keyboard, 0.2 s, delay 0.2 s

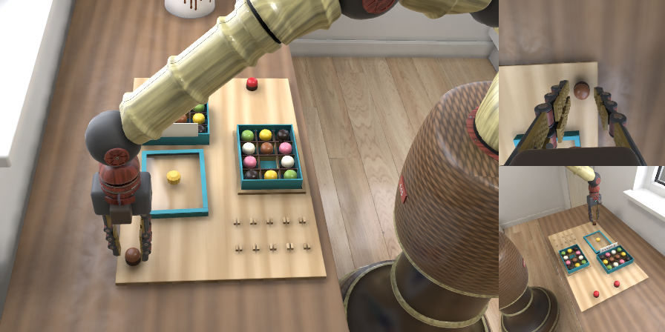R -157 872 586, 0 100 0, -100 0 -8, 38. Base. Camera 1722, 5 74 67, 100 -7 0

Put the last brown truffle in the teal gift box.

> f9 s1
